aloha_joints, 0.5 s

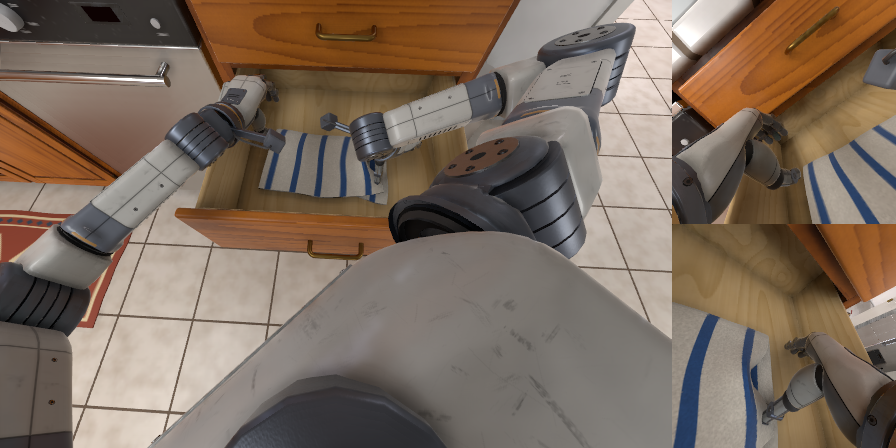R joints 35 82 -71 135 34 -105 130, 264 -376 565, -11 -12 -99, 26 -96 8, 96, tips 15 -12 123, 21 106 124, 4 106 126, -13 106 122, -28 104 102. L joints 68 8 -85 86 26 -34 49, 483 -208 661, 27 -40 -87, -55 68 -48, 55, tips 15 -12 124, 21 -82 126, 4 -81 125, -12 -82 121, -28 -84 109. Torso joints 285. Camera 82 -38 1051, 28 -25 -93, -67 -75 0
[1.180, 0.132, -1.475, 1.507, 0.452, -0.598, 0.864, 0.57, 0.015, -0.012, 0.124, 0.021, -0.082, 0.126, 0.004, -0.081, 0.125, -0.012, -0.082, 0.121, -0.028, -0.084, 0.109, 0.619, 1.437, -1.231, 2.358, 0.586, -1.832, 2.275, 1.00, 0.015, -0.012, 0.123, 0.021, 0.106, 0.124, 0.004, 0.106, 0.126, -0.013, 0.106, 0.122, -0.028, 0.104, 0.102, 0.285]

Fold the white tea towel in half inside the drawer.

[1.180, 0.131, -1.475, 1.506, 0.452, -0.597, 0.863, 0.57, 0.015, -0.013, 0.125, 0.021, -0.082, 0.125, 0.004, -0.081, 0.125, -0.012, -0.082, 0.121, -0.028, -0.084, 0.109, 0.602, 1.405, -1.249, 2.340, 0.549, -1.849, 2.289, 1.00, 0.015, -0.012, 0.123, 0.021, 0.105, 0.124, 0.004, 0.106, 0.125, -0.013, 0.107, 0.122, -0.028, 0.104, 0.102, 0.285]
